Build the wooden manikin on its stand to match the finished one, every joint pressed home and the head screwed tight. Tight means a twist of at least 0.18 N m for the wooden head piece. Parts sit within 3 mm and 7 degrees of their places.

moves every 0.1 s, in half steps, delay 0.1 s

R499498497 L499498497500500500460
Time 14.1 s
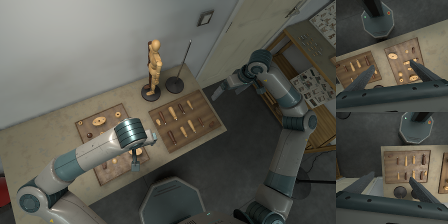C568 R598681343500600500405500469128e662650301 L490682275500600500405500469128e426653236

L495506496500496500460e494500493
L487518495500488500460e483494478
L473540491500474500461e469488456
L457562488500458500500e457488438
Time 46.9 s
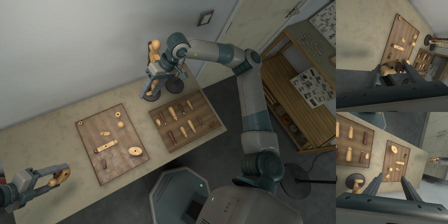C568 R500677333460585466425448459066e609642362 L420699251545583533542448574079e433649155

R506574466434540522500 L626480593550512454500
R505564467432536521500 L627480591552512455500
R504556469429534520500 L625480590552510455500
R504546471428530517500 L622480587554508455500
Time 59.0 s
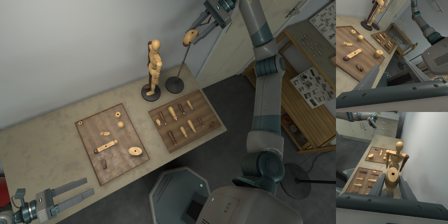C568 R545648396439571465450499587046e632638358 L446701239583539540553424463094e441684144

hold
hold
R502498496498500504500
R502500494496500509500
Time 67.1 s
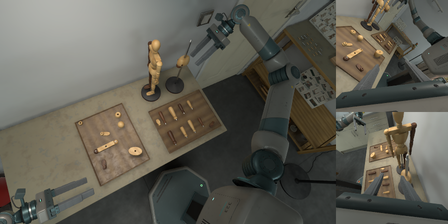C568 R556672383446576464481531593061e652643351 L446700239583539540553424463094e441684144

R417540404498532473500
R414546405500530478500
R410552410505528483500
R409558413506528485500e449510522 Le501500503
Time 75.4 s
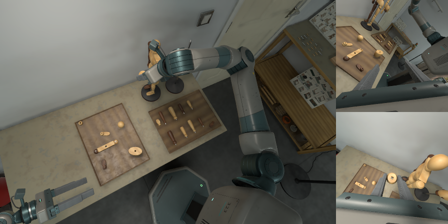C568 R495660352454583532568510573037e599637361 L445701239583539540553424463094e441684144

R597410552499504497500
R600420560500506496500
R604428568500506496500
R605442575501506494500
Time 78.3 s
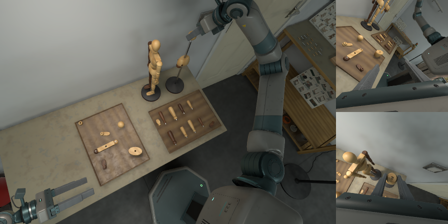C568 R546645397469589534575500567037e634635357 L446700239583539540553424463094e441684144

R503508497
R503510497
R503510497
R502512496
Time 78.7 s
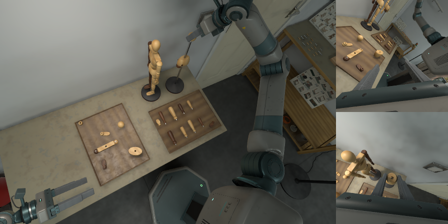C568 R547647397469588535575500567037e636636357 L446700239583539540553424463094e441684144

R502512496
R502512496
R501510498
R501508498
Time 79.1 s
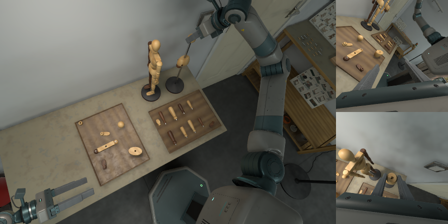C568 R547649397469588535575500567037e637637357 L446701239583539540553424463094e441684144

R499508497
R500508496
hold
hold
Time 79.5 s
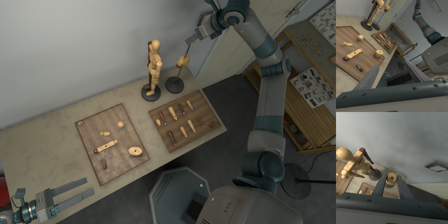C568 R547651398469588535575500567037e637637356 L446700239583539540553424463094e441684144

hold
R502498496
hold
R502500496
R502502496
hold
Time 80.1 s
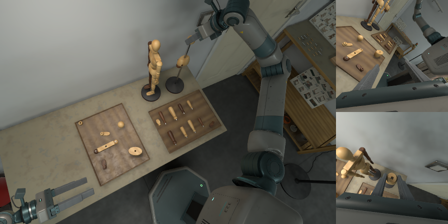C568 R547652397469588535575500567037e638637356 L446700239583539540553424463094e441684144

hold
hold
R502502496
R502508496
R502524496
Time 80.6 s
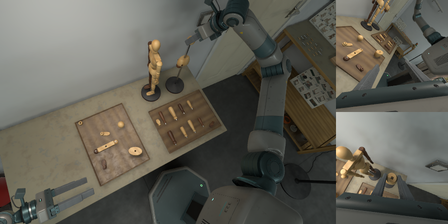C568 R547652397469588535575500567037e638637356 L446700239583539540553424463094e441684144

R503538497
R503556497
R502568496
R502576496
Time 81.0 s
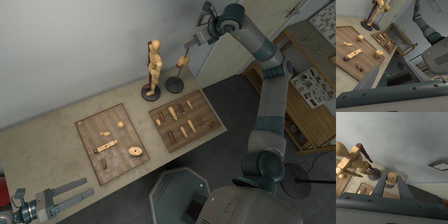C568 R547660397469588535574500567037e641639355 L445701239583539540553424463094e441684144

R502576496
R500574496
R500566496
R500554496
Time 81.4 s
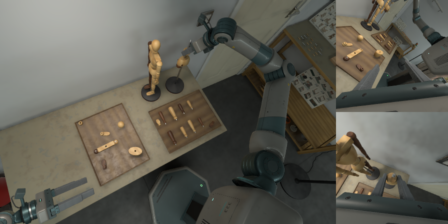C568 R547673397469588535575500567037e645642354 L446700239583539540553424463094e441684144

R502540496
R502526496
R502514496
R502506496
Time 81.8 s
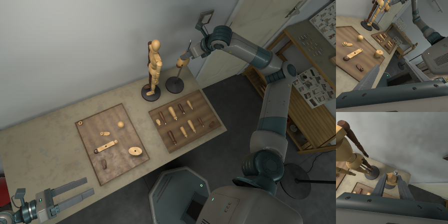C568 R547680397469588535575500567037e648643353 L446700239583539540553424463094e441684144

hold
hold
R502500496501500498515
hold
hold
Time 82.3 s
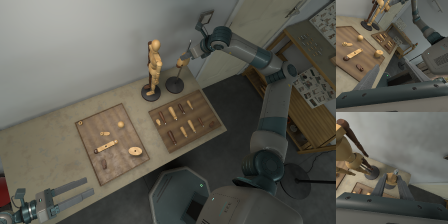C568 R547680397469588535575500567046e648643353 L446700239583539540553424463094e441684144

R501496498
hold
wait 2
R502488494
R507476490
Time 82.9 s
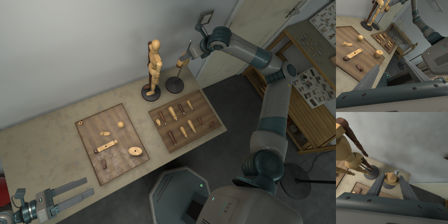C568 R547681397469588535575499567052e648643353 L446700239583539540553424463094e441684144

R514456478
R519438465
R522432444498502499500
R517436425496502498500
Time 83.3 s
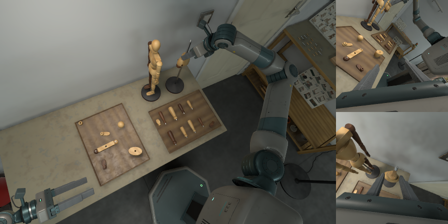C568 R549674394469588535575499567052e649642352 L446700239583539540553424463094e441684144

R504462404496504500500
R486490390
R468522382
R454540383e460498518 Le500502504
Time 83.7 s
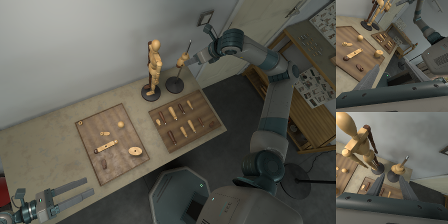C568 R550668379470589535576501565052e649641352 L446700239583539540553424463094e441684144

R445544390501498498500
R444540398503496499500
R450532418
R463524439500496500500
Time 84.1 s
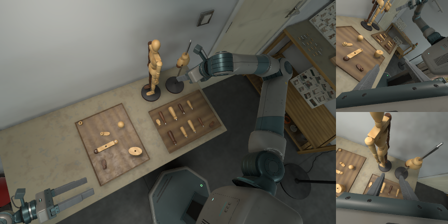C568 R541675361470588536575499566052e641641355 L445701239583539540553424463094e441684144

R479514463
hold
hold
hold
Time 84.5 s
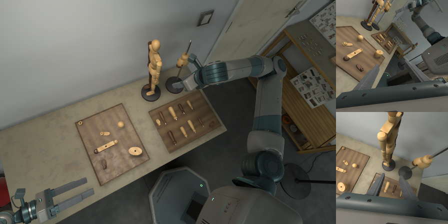C568 R537678355469588535574499567052e635641357 L445700239583539540553424463094e441684144

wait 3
R501498498
hold
hold
B502504500
B508514500
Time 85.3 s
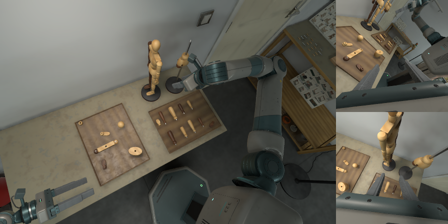C568 R537678355469589535574500567052e635641357 L445700239583539540553424463094e441684144

B516527501
B523538502
B526544502
R495498496 B526544501
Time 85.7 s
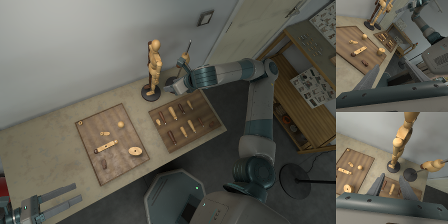C568 R523678348469589535574500567052e623641352 L432700232583539540553424463094e430684139

B521537501
B514525501
hold
hold
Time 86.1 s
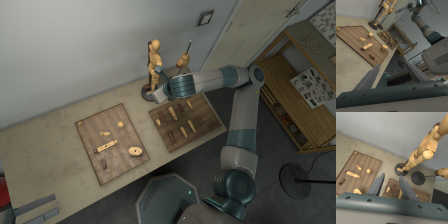C568 R507678339470589535574499567052e607641343 L416701223583538540553424463094e414684129

hold
hold
hold
hold
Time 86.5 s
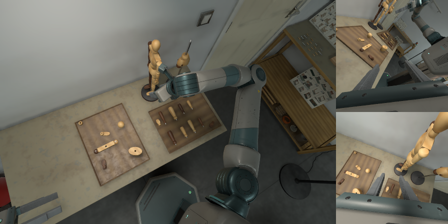C568 R510678341469589535574500567052e608641343 L419700224583539540554424463094e414684129

hold
hold
hold
hold
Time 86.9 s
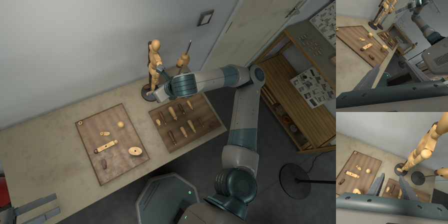C568 R509678340469589535574499567052e607641343 L418700224583539540553424463094e414684129

hold
hold
hold
R493504486499496497513
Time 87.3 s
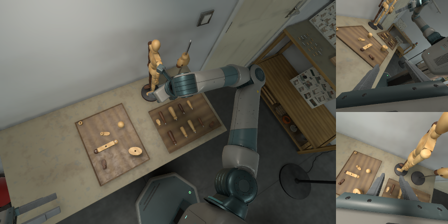C568 R509678341469589535574499567052e607641343 L418701224583539540553424463094e414684129

R485512470497492492500
R470526444493482486500
R458538421492474479500
R452548399489468476500
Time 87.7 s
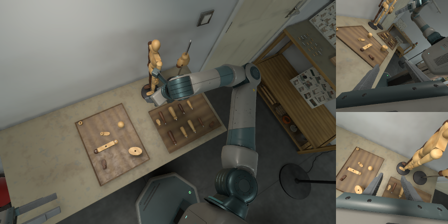C568 R506681335472591531569498572065e602642345 L418700224583539540553424463094e414684129

R451552386488462473500
R457556377486460472500e373512513
R462560375486458472500e373514507
R467564377487458475500
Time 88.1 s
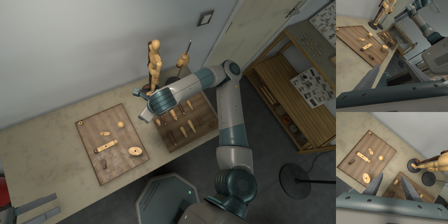C568 R498690316481596519552493585065e583644348 L418700224583539540553424463094e414684129

R472568382486458477500
R476576388487460479500
R478584393486462481500
R476592403487464484500
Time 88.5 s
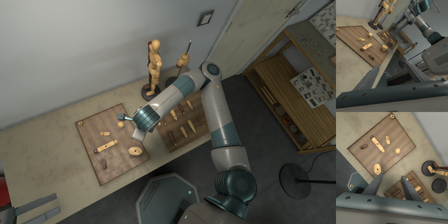C568 R493702297492599509529494596065e563648347 L418701224583539540553424463094e414684129

R474596413488466486500
R477594427489470489500e433558478
R482588445492478492500
R491570466494486498500
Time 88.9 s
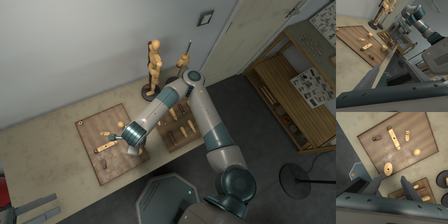C568 R489719283499600502510498600065e549658343 L418701224583539540553424463094e414684129

R497552481
R499530491
R502514496500498500500
hold
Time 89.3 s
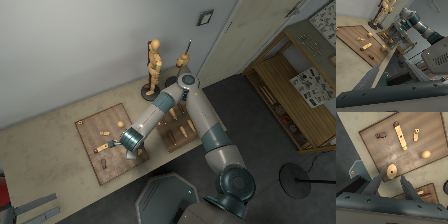C568 R488727279500600500505500600065e546664341 L418700224583539540553424463094e414684129

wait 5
R502498501
hold
hold
R502506501
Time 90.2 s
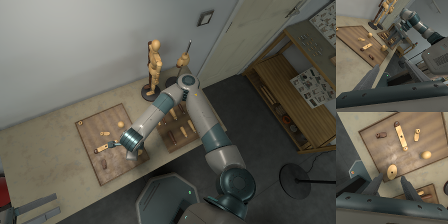C568 R488728279500600500505500600065e545664341 L418701224583539540553424463094e414684129

R504516502
R504532502499502502500
R503544499
R500556500
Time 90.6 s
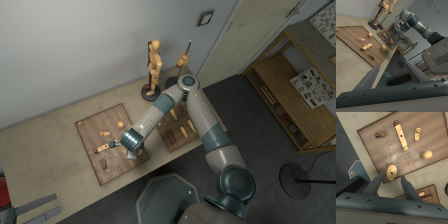C568 R488731280500600500505500600065e546666341 L418701224583539540553424463094e414684129

R500564500500500500500
R500566500
R500564500
R502556501
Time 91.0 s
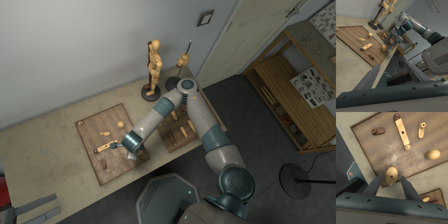C568 R488742280500600500505500600065e548672340 L418701224583539540553424463094e414684129

R502544501
R502532501e502512496
R501520498
R501510498
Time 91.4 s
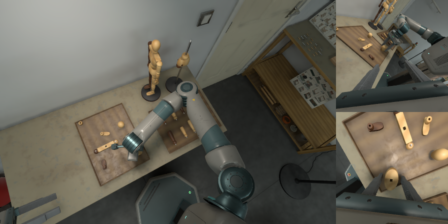C568 R488749280500600500505500600065e549676339 L418700224583539540553424463094e414684129

hold
hold
hold
R503498499500500500460
R503498499500500500460
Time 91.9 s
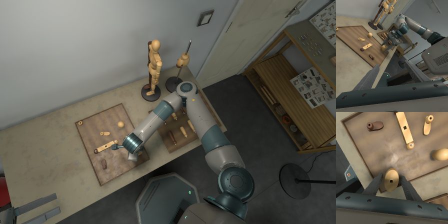C568 R487750280500600500505500600065e548677339 L418701224583539540553424463094e414684129

R503498499500500500460
R502498501500500500490
R502498501500500500490
R502498501500500500490
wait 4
R501490498 L511504511501502507460
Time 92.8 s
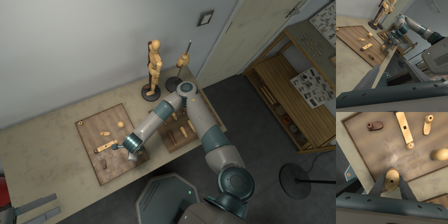C568 R488750280500600500505500600046e549676339 L418701224583539540553424463094e414684129

R501476498 L519512528503504519460
R501450498 L534524553507510535460
R502424501500502500500 L543532577507516549489
R507400509500508500500 L549536595509522560500
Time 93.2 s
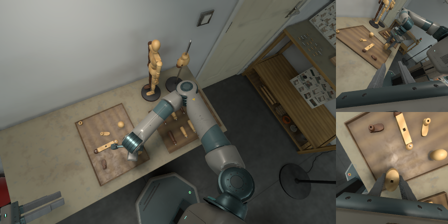C568 R487745280500600500505500600046e548675339 L421703229579548538561432460044e414683131

R514384519500516500500 L548538603509526567500
R523378534500526500500e526430522 L543540608508530569500
R531380546500536500500e544424525 L538542610505532570500
R536384559498544499500 L535546613501536568500
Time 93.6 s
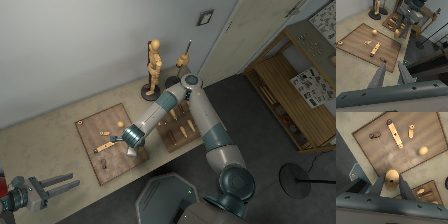C568 R489727284499600500516500599046e550666342 L428711247561573529574459447044e412680145

R539386567498550499500 L531552611498538566500
R540386569499552497500 L533560607495540563500
R541388572501554498500 L531568600491542561500
R545388573501554498500 L531576591488544560500
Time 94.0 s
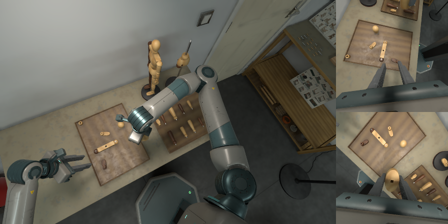C568 R496708295500600499543501590046e561653346 L433720266535592516570485430044e414674168

R549390575501554498500 L526584581486544557500
R550390576500554500500 L521586563487538547500
R550392576500554500500 L514582543489530537500
R550394576501554498500e564452497 L507568525492518523500
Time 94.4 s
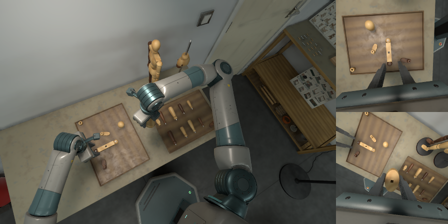C568 R503690309500600499569501572046e574644348 L437734280508600502554498416044e423670191

R549394579501554498500e566442493 L504550510
R549396584501554498500e560444491 L501530503
R551400589503556499500e559446488 L503514499501502503500
R552406592503556499500e556450487
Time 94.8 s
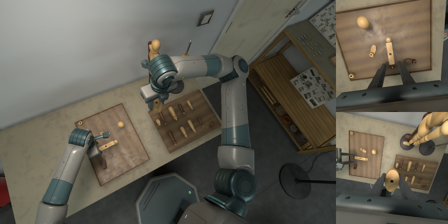C568 R511672323500600499588501547046e586635347 L438743282501600499549499413044e428672197

R554412593503556499500e549454486
R550418591503556499500e543456486
R548422592502556501500e532454485
R547424594503556499500e529442482
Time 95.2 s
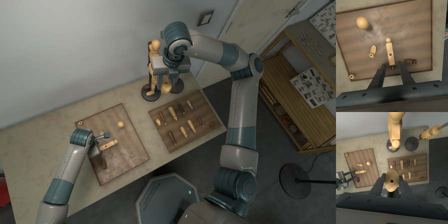C568 R519658340500600499599500515046e595627345 L438743283500600500548500412044e428673198

R546424596503558499500e528436479
R551428600503560499500e525430476
R553432605503560499500e516432477
R554436612503564499500e510436476
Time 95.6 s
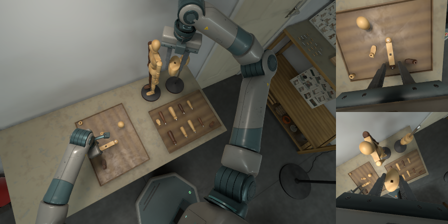C568 R527646357500600499598500482046e601617342 L438743283500600500548500412044e428673197

R555440617503566499500e495440481
R556446618503568499500e485446485
R557454616505570498500e474454489
R559468612505570498500e470466494
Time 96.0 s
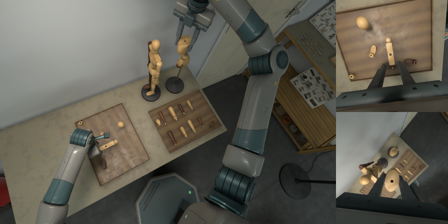C568 R536637377499600498584500446046e602607338 L438743283500600500548500412044e428673197

R559482606505570498500e466476499
R555502586503560497500
R544520564503548497500
R529530539503530497500
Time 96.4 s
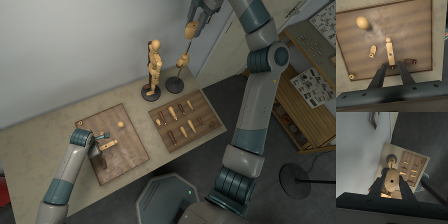C568 R545634394499600499558499418046e598603337 L438743283500600500548500412044e428673197

R514530517
R506520502
hold
hold
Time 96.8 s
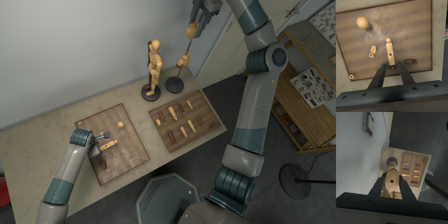C568 R548639398500600500550500413046e599606338 L438743283500600500548500412044e428673197

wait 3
R501496494
L501498498
R499496491
R501496494
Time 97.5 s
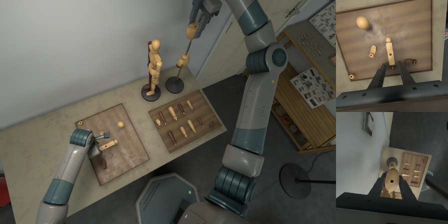C568 R547640398500600500550500413046e599606338 L438743283500600500548500412044e428673197

hold
hold
R500498496
R501502494
R503506493497502501500
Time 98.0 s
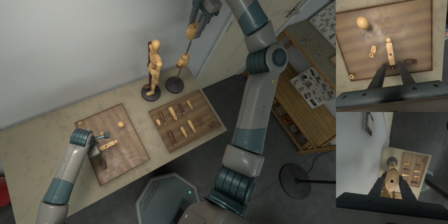C568 R547640397500600500550500413046e599606338 L438743283500600500548500412044e428673198

R503508493
R503510493
R502510494
R502510494
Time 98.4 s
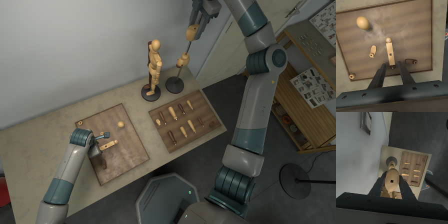C568 R548642397500600499549499413046e600607339 L438743283500600500548500412044e428673198

R502510496
R500512496
R500512496
R501510494
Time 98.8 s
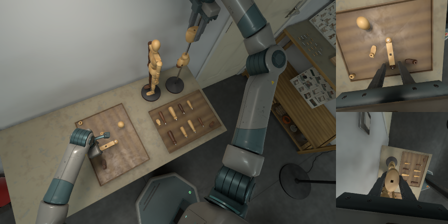C568 R548644397500600499549499413046e601609339 L438743283500600500548500412044e428673198

R502510494
R502508496
hold
R500498496
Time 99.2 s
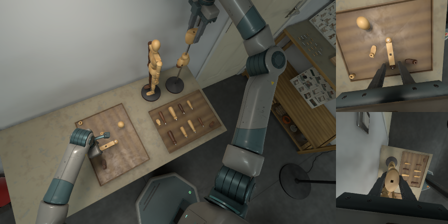C568 R548646397500600499549499413046e602610339 L438743283500600500548500412044e428673198

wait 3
R500498496
R500500496
R500502496
R500504496
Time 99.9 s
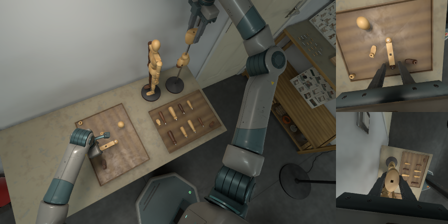C568 R548646397500600499549499413046e602610339 L438743283500600500548500412044e428673198

hold
hold
R502504496498500499500
hold
